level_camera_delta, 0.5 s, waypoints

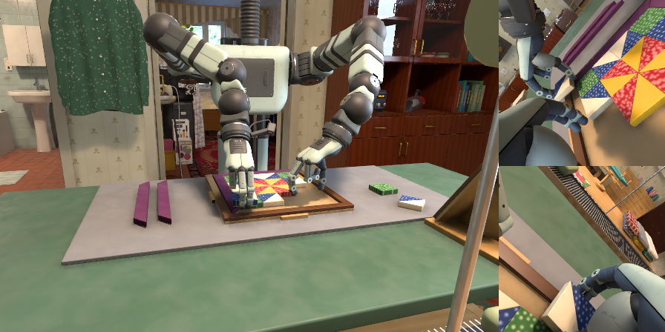R -7 244 621, 1 100 0, 11 0 -99, 45, tips 13 11 104, 20 68 105, 5 68 105, -8 36 47. L 134 244 682, -5 100 -2, 90 5 42, 59, tips 13 -3 105, 20 -75 106, 5 -75 105, -8 -34 55. Base. Camera 297, 0 28 96, 100 -1 0

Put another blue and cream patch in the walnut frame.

R612501579500488500485t501517497i499491499m500492499r500500500 L677501503503455496499t500500500i500500500m500500500r500500500 B500500500
